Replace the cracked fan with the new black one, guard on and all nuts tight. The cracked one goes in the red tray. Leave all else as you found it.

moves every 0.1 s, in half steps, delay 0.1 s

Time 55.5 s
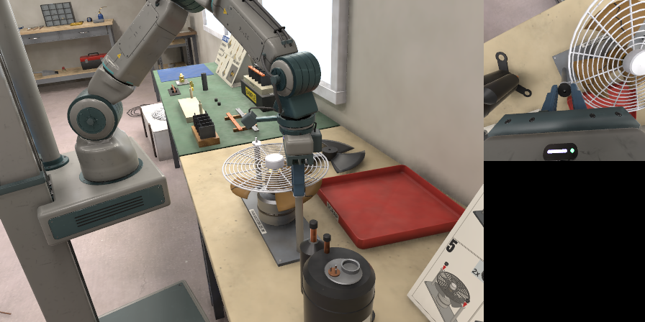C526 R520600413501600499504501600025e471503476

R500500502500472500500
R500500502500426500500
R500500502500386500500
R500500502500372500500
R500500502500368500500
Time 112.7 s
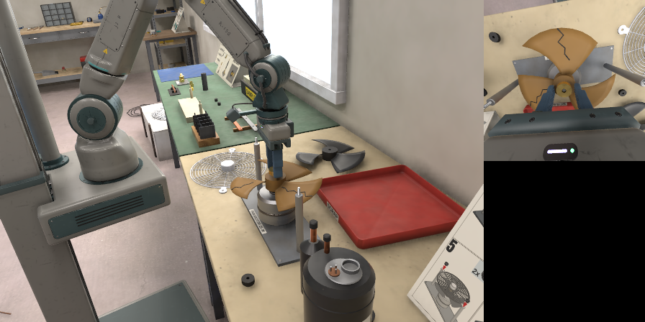C526 R511607447501600499480501598039e453489477

R500500500500498500479
hold
R500500500
hold
R500500500500492500500
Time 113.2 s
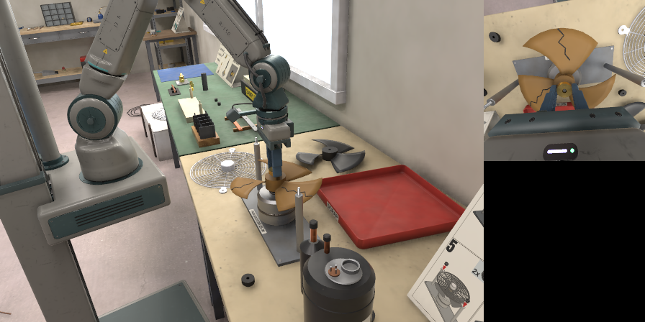C526 R511608447501600499479501598029e453489477

R500500502500452500500
R500500502500404500500
R500500502500376500500
R500500502500370500500
R500500502500370500500e488496462
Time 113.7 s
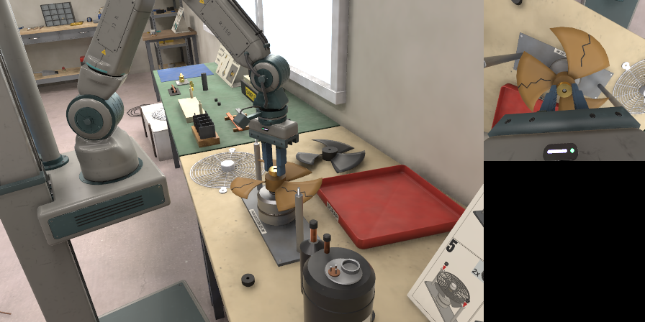C526 R512607448501600500418501557029e452488472

R498500502500370500500
R498500502502370500500
R498500502502370500500
R498500502500370500500
R498500502500372500500
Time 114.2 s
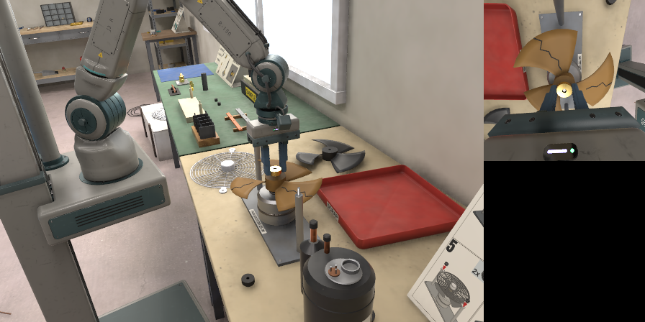C526 R511607449501600501408501461029e450488465

R498500502502372500500
R498500502502370500500
R498500502500370500500
R498500502500370500500e492504462
R498500502500370502500
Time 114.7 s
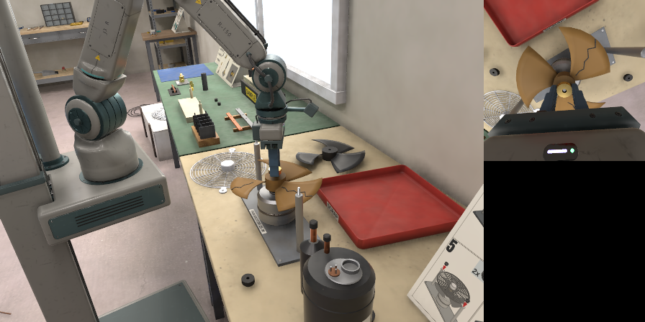C526 R510607449500600501494501400029e448488458

R498500502500370502500
R498500502500370502500
R498500502500370500500
R498500500500370500500
R498498500500380500500
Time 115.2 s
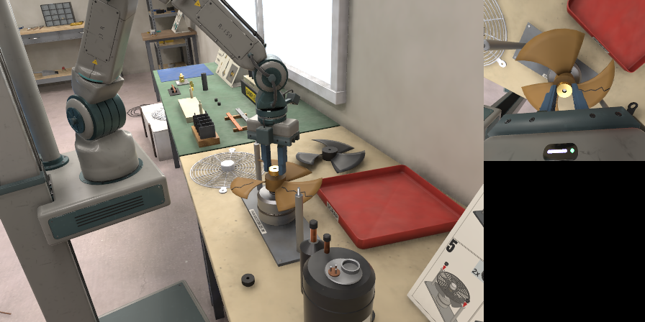C526 R510607448499600500588501452029e446489449

R500494500500422500500
R500492500500466500500
R500492500
hold
hold
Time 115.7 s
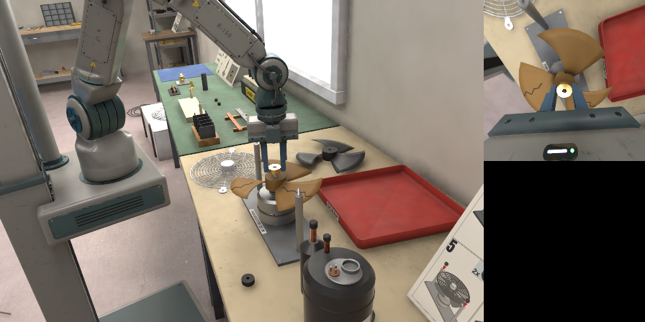C526 R510606448499600499600501496029e445489445

hold
R500468500500502500500e482492501
R501438506500504500500
R504422535500514500500
R509436568500524500500
R515462594500534502500
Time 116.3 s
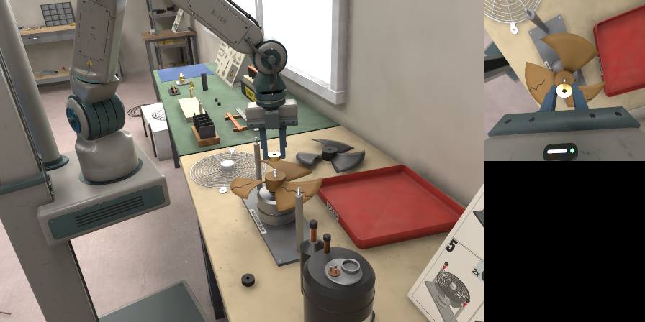C526 R510596450499600499600501492029e440486448

R515484604502538500500
R514498608502540500500
R516500608500540500500
R514500608500542500500
R516500608500542500500
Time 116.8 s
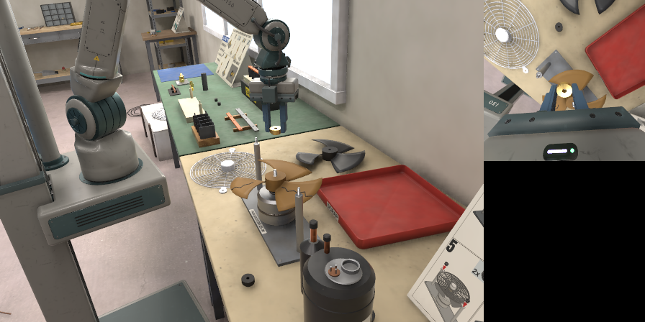C526 R513591475499600500592501461029e443485459

R514500610502542500500
R514500610502540500500
R514500608500540500500
R514502608500540500500
R515518604500540498500
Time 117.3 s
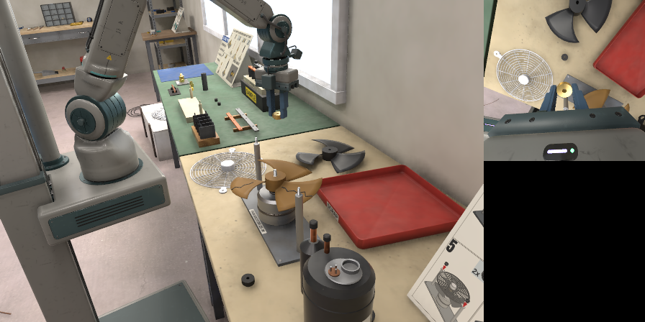C526 R517591503498600500573501432029e451488470

R513538593500542498500e545530544
R509566568500542500500
R507590544502540500500
R503606519502540500500
R499612506500536498500
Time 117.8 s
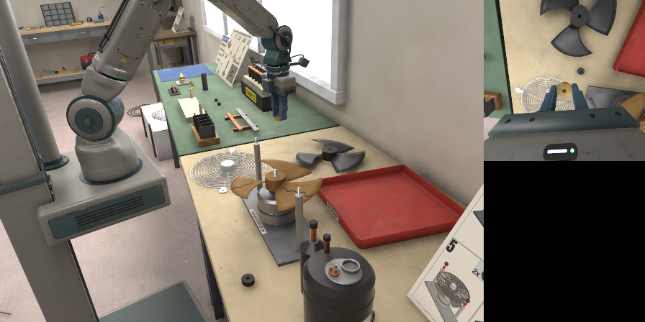C526 R520606524499600501542501409029e464498483

R498612500500526498500
R498610500500514500500
R500598498500508500500
R500582498
R500558500
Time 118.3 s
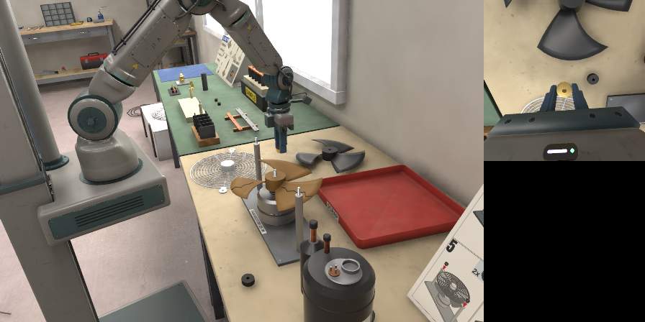C526 R520631524499600501526501403029e474507489

R500540500
R500520500
hold
hold
R500500500
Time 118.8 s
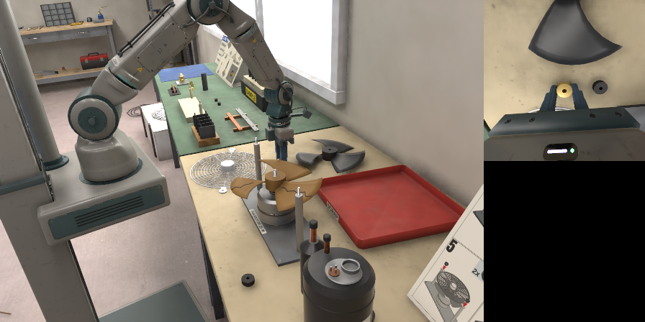C526 R520640524499600501525501403029e477512491

hold
hold
hold
R500500500500500500533
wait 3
R500486500
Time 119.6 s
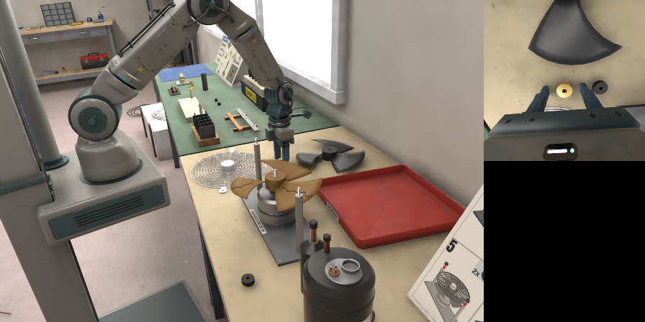C526 R520640524499600501525501403062e477512491

R500456500
R500422500
R500398500500498500500
R500388500
R500382500500496500500
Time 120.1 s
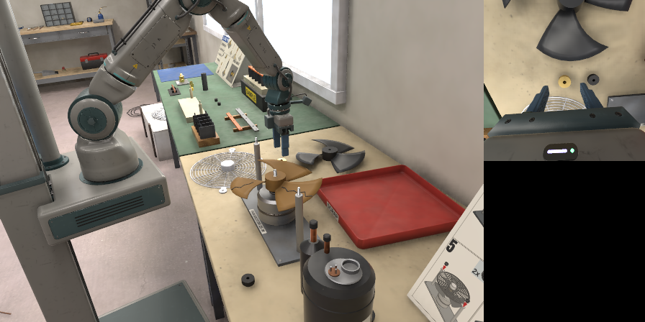C526 R520624524499600501526501403062e469502487

R499382496500496500500
R499386484500496500500
R496400463500496502500
R491424432500494502500
R487452407500494502500
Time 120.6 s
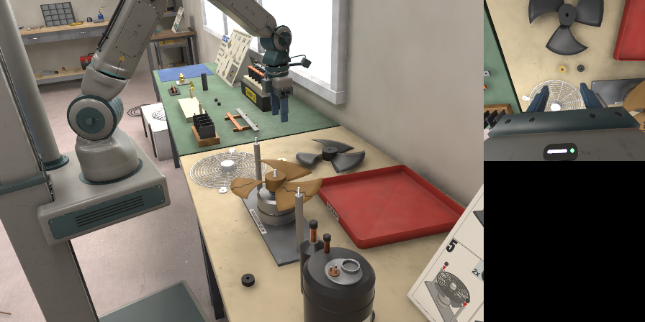C526 R520599521500600501529501404062e457492482

R484478390500494500500
R483494384500496500500e466480452
R483500382500496500500
R485500382500494500500
R483500386
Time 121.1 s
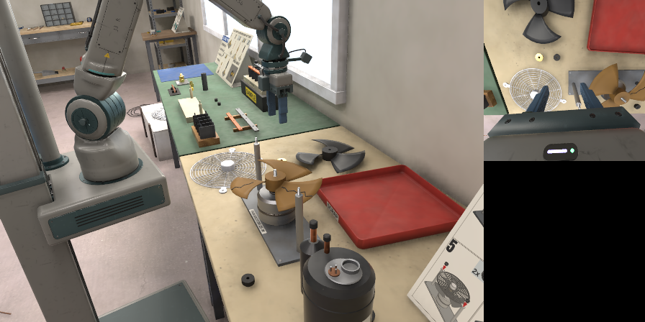C526 R516592495499600501533501406062e447486471

R482502388498494502500
R483502386
R487502386500494500500
R485502386500496500500
R485512396500496500500
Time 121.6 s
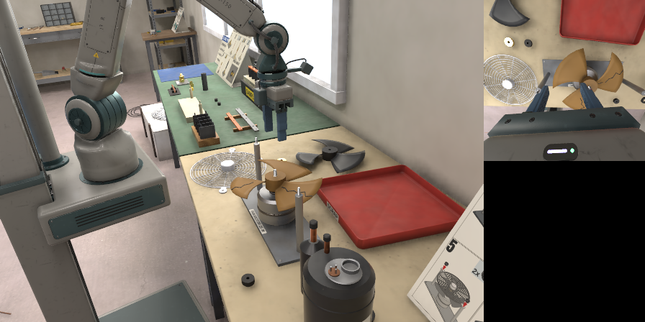C526 R512592463499600501538501408062e440483461

R489532421
R492548450500498500500
R498548477
R499536492
R500518500498500500500
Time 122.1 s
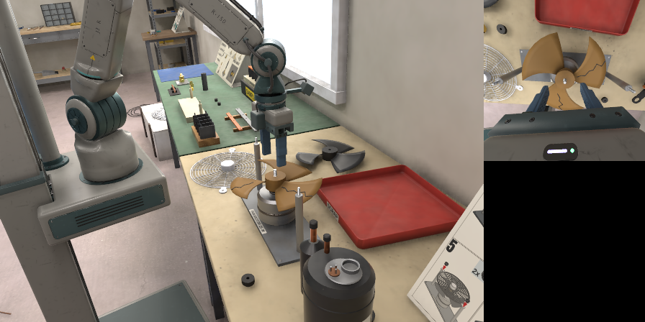C526 R510600449499600502540502408062e443486455

hold
R500500502
hold
R500502500
R500518502
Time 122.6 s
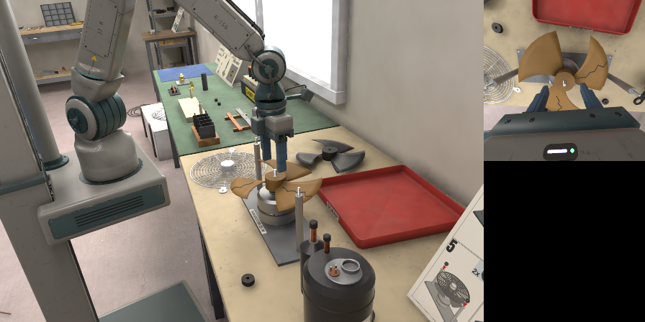C526 R510603449499600501540501408062e444486455

R502538502
R504546503e527520482
R504540501
R502524498
hold
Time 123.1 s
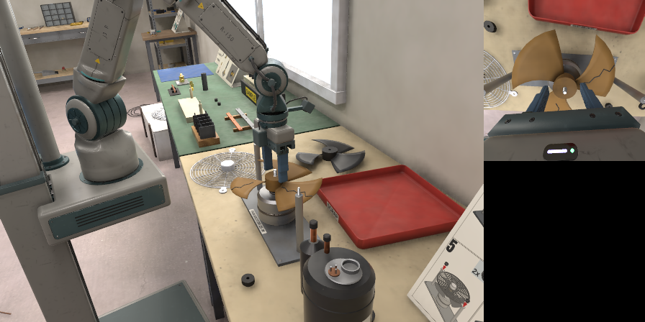C526 R510611449499600501540501408062e450490452

R500502500
hold
hold
R500500502500500500474
hold
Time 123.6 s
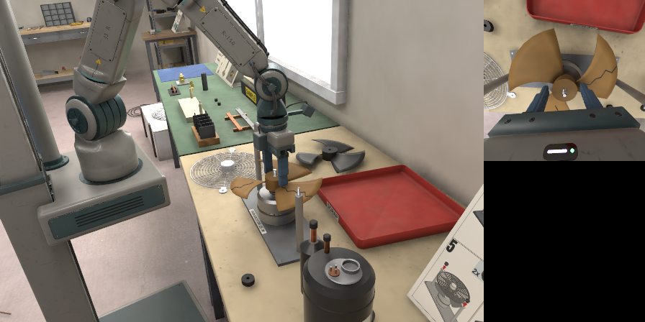C526 R510612449499600501540501408062e450490452

hold
hold
R500490502
R500468500
R502438500
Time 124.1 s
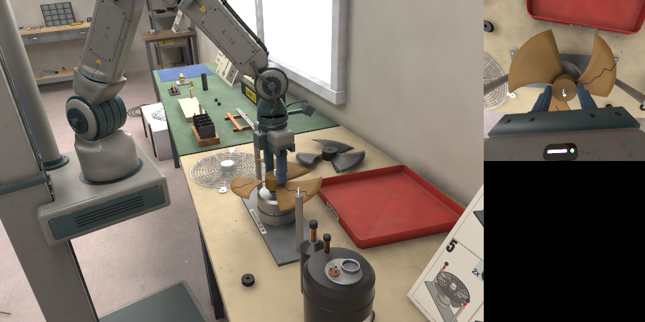C526 R510610449499600501540501408049e449489453

R502410500
R518404503
R550422504
R582450506
R602478507
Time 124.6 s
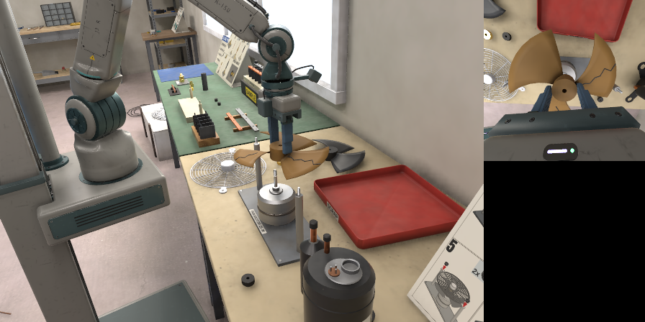C526 R516591450499600501540501408049e442485456

R608494508
R612500509
R614500509
R612500509
R610504510
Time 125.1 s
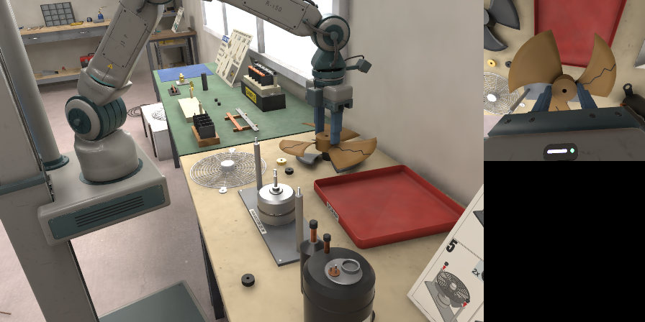C526 R544590452499600501540501408049e461497454

R610512508
R608526508
R600544507
R586564504
R566582503
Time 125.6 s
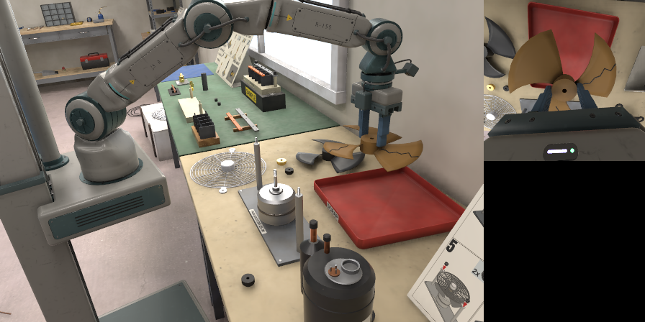C526 R570596454498600501540501408049e482520456

R544594503
R524594502
R512584502
R504568499
R500550500
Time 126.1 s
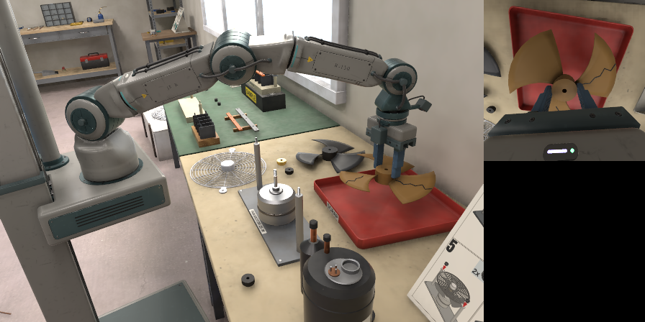C526 R578618454499600501540501408049e493541458

R498526500
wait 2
R500498500
hold
R500506500
R500522500
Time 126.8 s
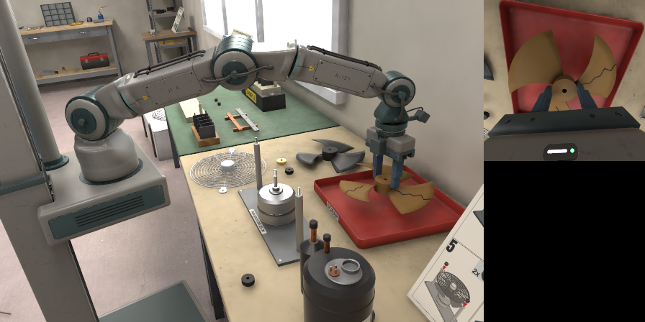C526 R578623454499600501540501408049e494544458

R498538500
R500546500
R500542500
R500534500
R500522500
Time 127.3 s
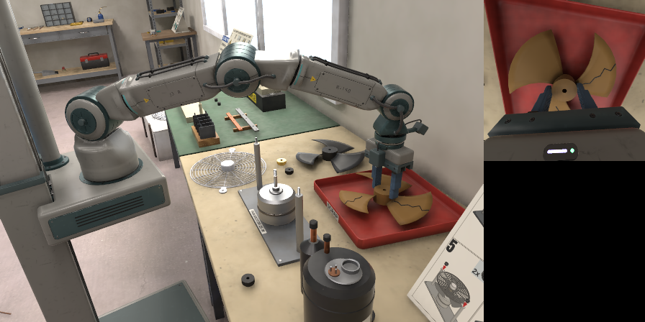C526 R578632454499600501540501408049e495548458

R500510500
hold
hold
R500500500
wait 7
R500500500500500500514
R500500500500500500513
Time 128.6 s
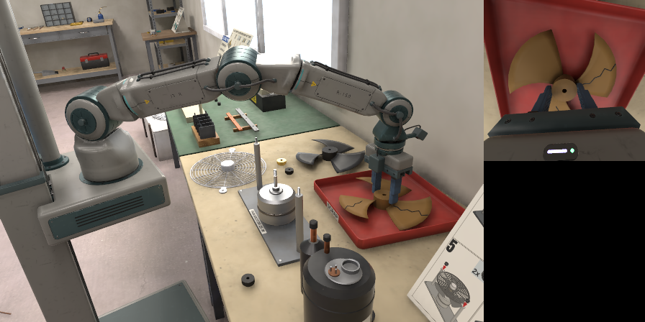C526 R578634454499600501540501408049e495550458

hold
hold
R500496500
R497468504
R496436510
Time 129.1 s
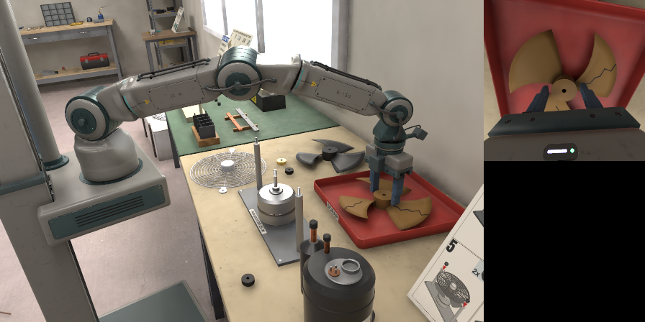C526 R578634454499600501540501408062e495550458

R490416535
R483422564
R476448593
R472474607
R471494615
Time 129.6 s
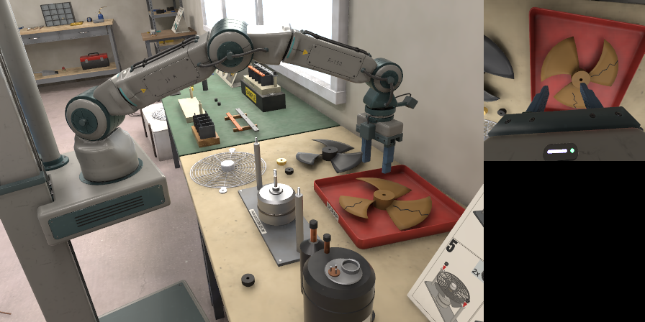C526 R574618468500600500540501408062e491535463

R470498617
R470500619
R470500617
R471502615
R469500614
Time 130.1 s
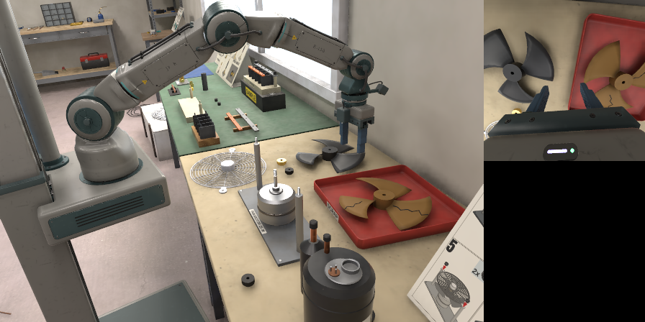C526 R567618497499600500540501408062e488527477

R469502614
R471508611
R476524593
R481538574
R488544545e509526520
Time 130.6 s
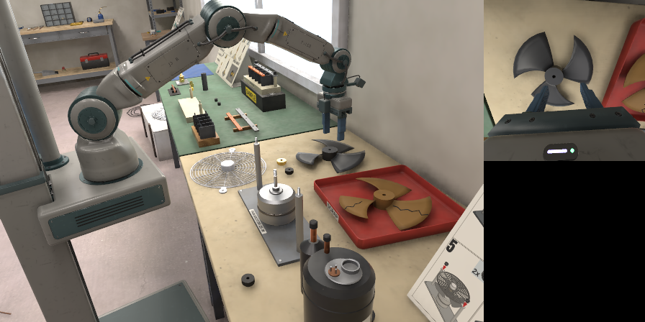C526 R560620523499600500540501408062e486526491

R496540524
R499528506
hold
hold
hold
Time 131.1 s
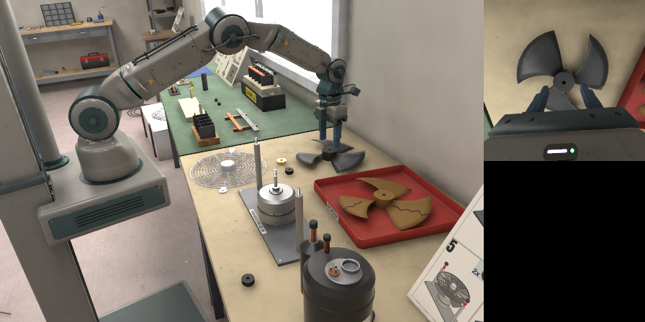C526 R559627528499600500540501408062e488531494

hold
R502518502
R506536503500498500500
R506546503
R504536503500498500500
R498520502
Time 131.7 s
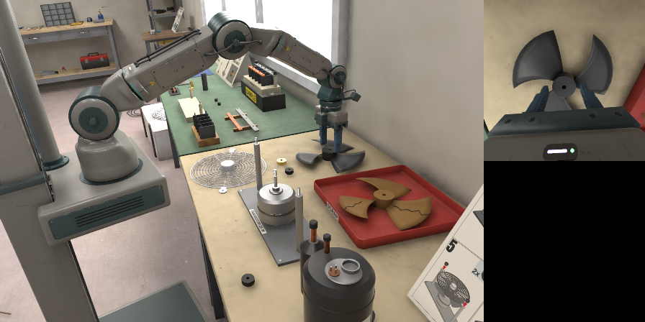C526 R560633528499600501540501409062e490535495

R500506500
hold
hold
hold
R500500500500500500474
hold
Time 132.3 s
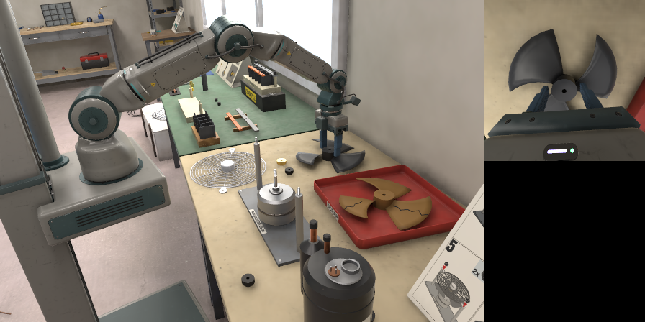C526 R560636529499600501541501409062e490537495

hold
hold
R498486500
R498460500
R500426500
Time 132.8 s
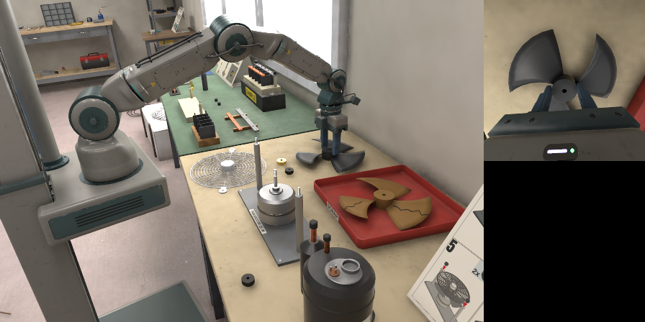C526 R560634529499600500541501409049e490536495

R500398500
R501384496500502500500
R495382491500504500500
R487388480500506500500
R474396461500506500500
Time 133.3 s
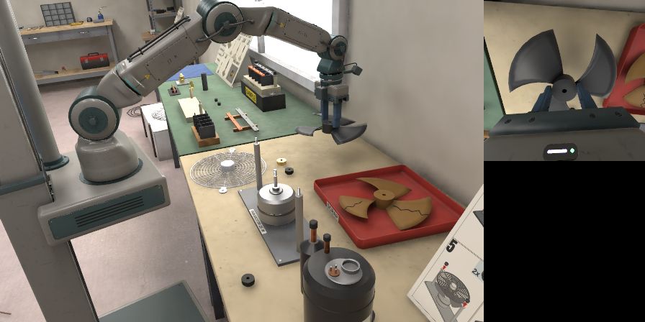C526 R559606527500600501539501408049e483521493

R461410441500506502500
R449428420500504502500
R442452409500504500500
R437474402500506500500
R436488400500506502500
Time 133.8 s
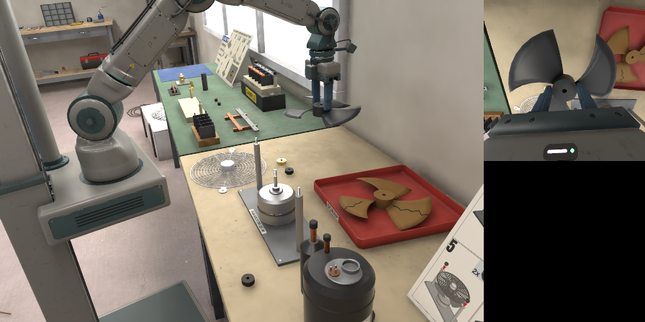C526 R548591510500600501535501406049e472505484

R438496400500506502500e446452446
R438498398500506500500
R438498398500506500500
R436498398
R436500400500504502500
